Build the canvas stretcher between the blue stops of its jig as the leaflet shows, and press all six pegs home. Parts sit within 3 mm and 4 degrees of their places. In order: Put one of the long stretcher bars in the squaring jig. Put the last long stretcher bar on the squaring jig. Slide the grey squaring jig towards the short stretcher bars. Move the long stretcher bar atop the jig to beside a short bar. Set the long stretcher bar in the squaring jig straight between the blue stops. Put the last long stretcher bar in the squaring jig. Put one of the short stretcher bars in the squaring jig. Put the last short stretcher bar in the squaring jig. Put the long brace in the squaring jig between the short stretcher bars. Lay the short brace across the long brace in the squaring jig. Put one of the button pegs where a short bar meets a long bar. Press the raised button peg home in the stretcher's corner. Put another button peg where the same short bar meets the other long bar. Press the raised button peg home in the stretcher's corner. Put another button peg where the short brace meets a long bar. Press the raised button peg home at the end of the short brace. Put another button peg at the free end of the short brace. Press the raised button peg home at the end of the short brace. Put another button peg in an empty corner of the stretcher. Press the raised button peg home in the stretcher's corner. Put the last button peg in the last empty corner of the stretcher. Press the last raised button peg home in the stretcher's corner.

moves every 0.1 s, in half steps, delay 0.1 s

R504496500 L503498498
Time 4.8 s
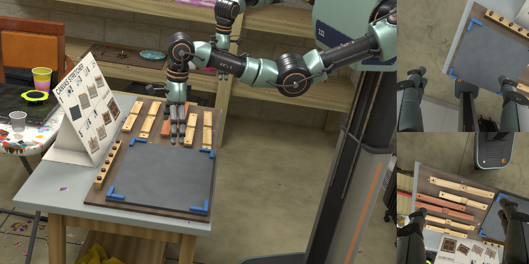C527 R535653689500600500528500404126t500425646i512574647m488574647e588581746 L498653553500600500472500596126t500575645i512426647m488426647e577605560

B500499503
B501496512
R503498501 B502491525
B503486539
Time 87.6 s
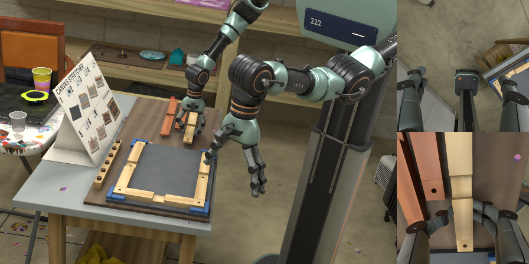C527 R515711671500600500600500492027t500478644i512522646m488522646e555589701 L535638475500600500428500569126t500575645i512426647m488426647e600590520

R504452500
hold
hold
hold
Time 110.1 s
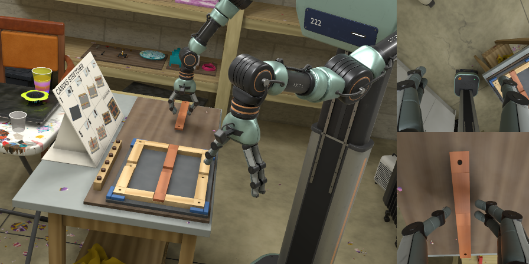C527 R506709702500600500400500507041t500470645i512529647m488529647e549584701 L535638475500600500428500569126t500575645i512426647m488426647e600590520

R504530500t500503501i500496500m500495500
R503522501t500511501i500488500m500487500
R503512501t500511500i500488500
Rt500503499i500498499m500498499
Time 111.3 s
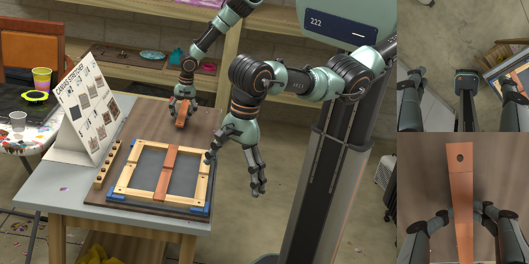C527 R507709703500600500400500507027t500478644i512523646m488523646e548581703 L535638475500600500428500569126t500575645i512426647m488426647e600590520

R503448498
R503466498
hold
hold
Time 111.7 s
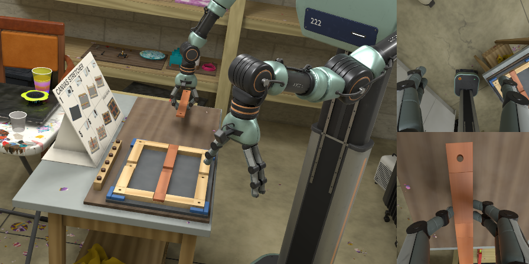C527 R507701702500600500400500507027t500478644i512523646m488523646e542571704 L535638475500600500428500569126t500575645i512426647m488426647e600590520

hold
R508498476500488500500
R514498444501474502500
R520496407501462502500
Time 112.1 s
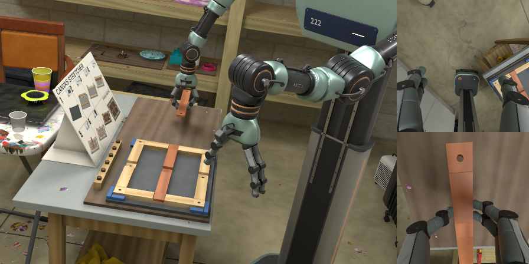C527 R508701699500600500400500502027t500478644i512523646m488523646e541571704 L535638475500600500428500569126t500575645i512426647m488426647e600590520

R524496384500452500500
R526498372500448500500
R528500369500446500500
R529500373501446502500
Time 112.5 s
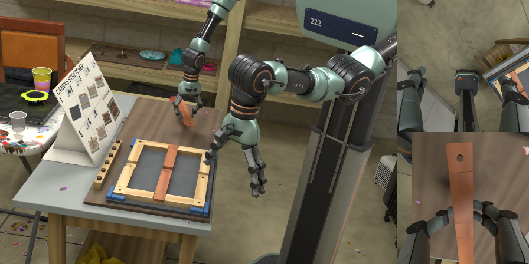C527 R512701675500600500405500468027t500478644i512523646m488523646e545577703 L535638474500600500428500569126t500575645i512426647m488426647e600590520

R528498376499444503500
R526498372498444501500
R526498372500446500500
R526498368500444500500
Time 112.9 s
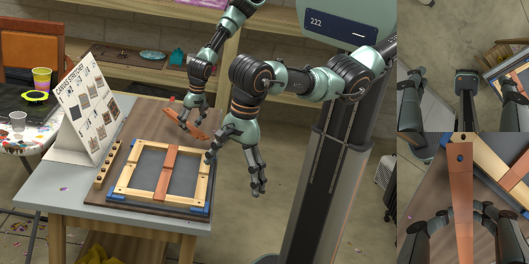C527 R517702649499600500425499434027t500478644i512523646m488523646e558596696 L535638475500600500428500569126t500575645i512426647m488426647e600590520

R527498370500446500500
R527498370498446501500
R528498376499448503500
R525496397501456502500
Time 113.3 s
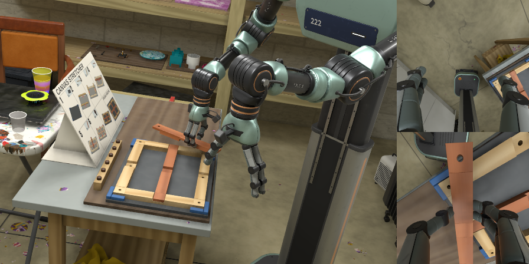C527 R522702622499600499456499410027t500478644i512523646m488523646e572616677 L535638475500600500428500569126t500575645i512426647m488426647e600590520

R519496424500466500500
R510498460500482500500
R504500488
Rm500473489
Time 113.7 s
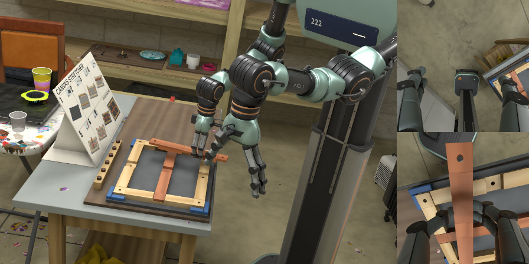C527 R525701609498600499474499403027t500478644i512523646m488523646e577621666 L535638474500600500428500569126t500575645i512426647m488426647e600590520

R501498502498500501500
hold
hold
B501499501
